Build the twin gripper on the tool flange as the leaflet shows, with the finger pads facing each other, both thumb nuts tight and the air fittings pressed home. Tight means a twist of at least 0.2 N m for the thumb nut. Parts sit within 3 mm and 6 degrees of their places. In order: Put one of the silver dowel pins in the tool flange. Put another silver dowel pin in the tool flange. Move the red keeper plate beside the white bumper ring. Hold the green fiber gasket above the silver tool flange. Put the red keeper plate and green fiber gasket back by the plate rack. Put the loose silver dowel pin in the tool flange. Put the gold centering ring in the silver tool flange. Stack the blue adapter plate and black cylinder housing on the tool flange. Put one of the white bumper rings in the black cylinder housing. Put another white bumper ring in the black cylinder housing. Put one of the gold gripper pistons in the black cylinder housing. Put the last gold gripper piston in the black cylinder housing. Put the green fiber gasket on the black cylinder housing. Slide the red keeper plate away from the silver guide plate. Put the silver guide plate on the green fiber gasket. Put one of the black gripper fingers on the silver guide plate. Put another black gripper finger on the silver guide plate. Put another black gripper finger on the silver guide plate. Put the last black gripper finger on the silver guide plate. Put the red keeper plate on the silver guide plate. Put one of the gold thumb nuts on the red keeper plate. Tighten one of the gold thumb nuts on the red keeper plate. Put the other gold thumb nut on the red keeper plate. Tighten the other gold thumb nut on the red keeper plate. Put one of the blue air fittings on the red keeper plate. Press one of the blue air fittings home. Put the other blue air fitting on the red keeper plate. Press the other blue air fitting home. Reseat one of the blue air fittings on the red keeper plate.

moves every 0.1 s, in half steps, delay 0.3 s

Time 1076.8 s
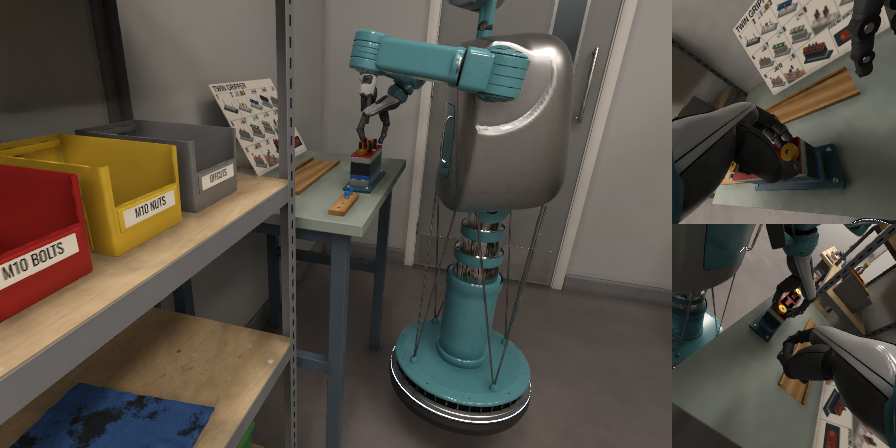C522 R531547630502599511471512405000t532578595i529610621m506540564e594501685 L533558581500600500599500516031t515476624i524430626m506430625e523496523

Lt500497500i500506500m500501500
Lt501495499i499504499m500503499
Lt502482495i498509497m500509496
Lt503470488i497514494m499515493
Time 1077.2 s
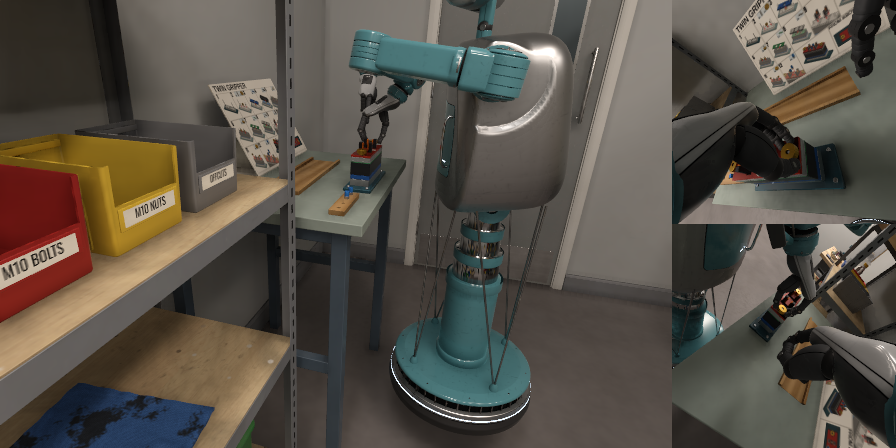C522 R531547630502599511471512405000t532578595i529610621m506540564e594501685 L533558581500600500599500516022t515472624i524436626m506434626e523496523

Lt502477492i498512496m499512495
Lt502477492i498513496m499513495
Lt502474490i498514495m500515494
Lt503470488i497516494m500517493
Lt503467485i497517493m500518492
L501500497500502500500
L501500497500512500500
L501500497500522500500e492510484
L502498499500526500500e490522478
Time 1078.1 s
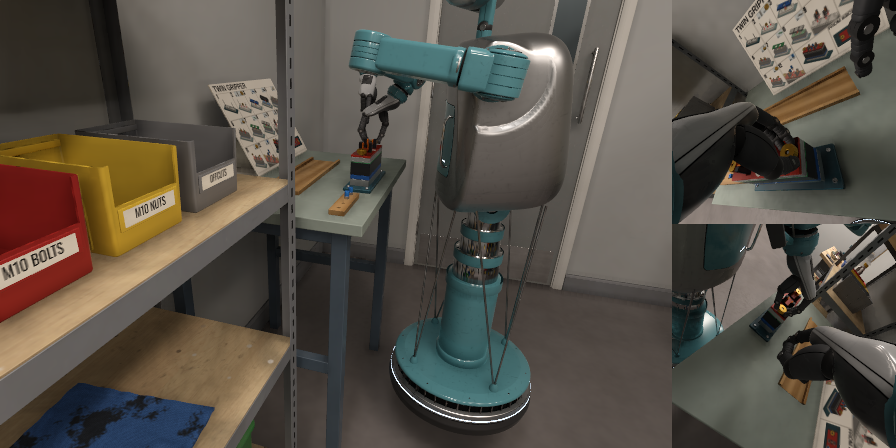C522 R531547630502599511471512405000t532578595i529610621m506540564e594501685 L533558581500600500599500516017t516469624i524438625m507436625e523496523

L500498500500526500500
L500500500500526500500
R500500500 L500500500500524500500
L500498500500516500500t499468486
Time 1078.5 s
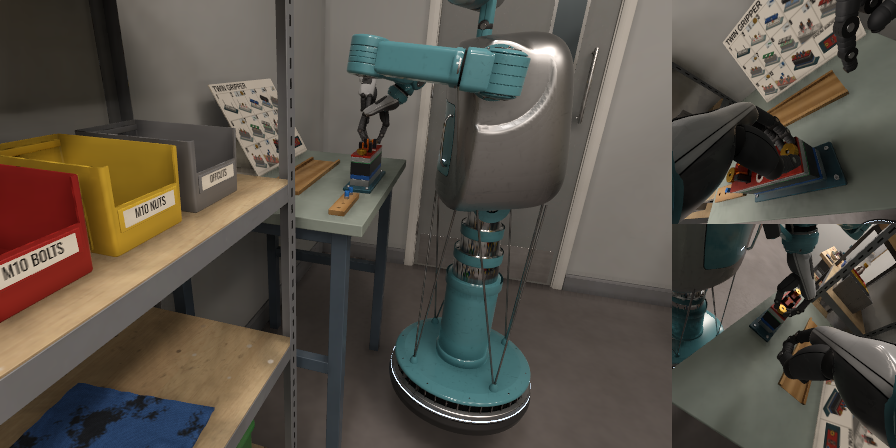C522 R531547630502599511471512405000t532578595i529610621m506540564e595500685 L533558581500600500600500501017t518469624i525438625m507436625e522499520

hold
hold
L500500500500512500500e494512487
L500500500500524500500e491524476
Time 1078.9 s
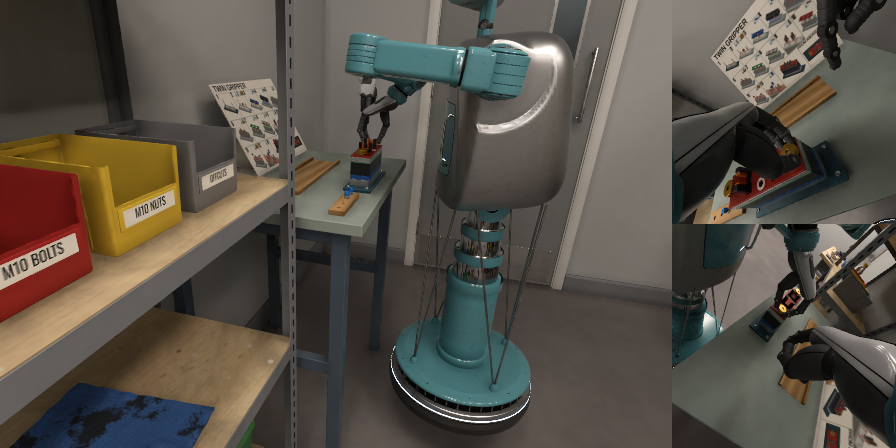C522 R531547630502599511471512405000t532578595i529610621m506540564e594500685 L533558581500600500599500487017t518469624i525438625m507436625e520498517

L500498500500526500500
L500498500500526500500e491516473
L500500500500528500500
L500500500500526500500t498468485i497516494
